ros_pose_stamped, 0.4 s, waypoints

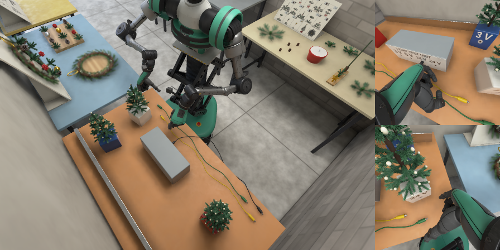R 419 -13 872, 2 53 -85, 63 -67 -40, 72, tips 15 -12 123, 16 105 124, 6 44 74, -10 40 66, -22 39 60. L 477 192 848, 4 -48 -88, -86 -46 21, 14, tips 17 -27 106, 17 -67 108, 7 -44 74, -10 -40 66, -21 -39 59. Base. Camera 890 621 1776, -42 -31 -85, -62 78 2
right_pose: {position: {x: 0.4191, y: -0.0134, z: 0.8721}, orientation: {x: -0.908, y: -0.317, z: -0.100, w: 0.254}}
right_gripper: {position: 0.0719}
right_thumb: {thumb_x: 0.0151, thumb_y: -0.0123, thumb_z: 0.1230}
right_index: {index_x: 0.0155, index_y: 0.1055, index_z: 0.1238}
right_middle: {middle_x: 0.0059, middle_y: 0.0437, middle_z: 0.0742}
right_ring: {ring_x: -0.0102, ring_y: 0.0397, ring_z: 0.0661}
right_little: {little_x: -0.0217, little_y: 0.0386, little_z: 0.0597}
left_pose: {position: {x: 0.4770, y: 0.1918, z: 0.8476}, orientation: {x: 0.842, y: -0.479, z: 0.140, w: 0.204}}
left_gripper: {position: 0.0136}
left_thumb: {thumb_x: 0.0171, thumb_y: -0.0269, thumb_z: 0.1060}
left_index: {index_x: 0.0174, index_y: -0.0674, index_z: 0.1079}
left_middle: {middle_x: 0.0066, middle_y: -0.0436, middle_z: 0.0738}
left_ring: {ring_x: -0.0101, ring_y: -0.0401, ring_z: 0.0659}
left_little: {little_x: -0.0214, little_y: -0.0387, little_z: 0.0592}
base: {forward: 0.0000, left: 0.0000, turn_left: 0.000}

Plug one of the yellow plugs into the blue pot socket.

right_pose: {position: {x: 0.4351, y: -0.0401, z: 0.8741}, orientation: {x: -0.914, y: -0.321, z: -0.121, w: 0.217}}
right_gripper: {position: 0.0720}
right_thumb: {thumb_x: 0.0149, thumb_y: -0.0119, thumb_z: 0.1231}
right_index: {index_x: 0.0157, index_y: 0.1056, index_z: 0.1242}
right_middle: {middle_x: 0.0059, middle_y: 0.0440, middle_z: 0.0747}
right_ring: {ring_x: -0.0102, ring_y: 0.0400, ring_z: 0.0656}
right_little: {little_x: -0.0208, little_y: 0.0387, little_z: 0.0592}
left_pose: {position: {x: 0.4696, y: 0.1573, z: 0.8311}, orientation: {x: 0.711, y: -0.663, z: 0.142, w: 0.188}}
left_thumb: {thumb_x: 0.0170, thumb_y: -0.0268, thumb_z: 0.1060}
left_index: {index_x: 0.0174, index_y: -0.0675, index_z: 0.1079}
left_middle: {middle_x: 0.0066, middle_y: -0.0432, middle_z: 0.0734}
left_ring: {ring_x: -0.0101, ring_y: -0.0399, ring_z: 0.0659}
left_little: {little_x: -0.0206, little_y: -0.0388, little_z: 0.0589}
base: {forward: 0.0001, left: 0.0000, turn_left: 0.000}
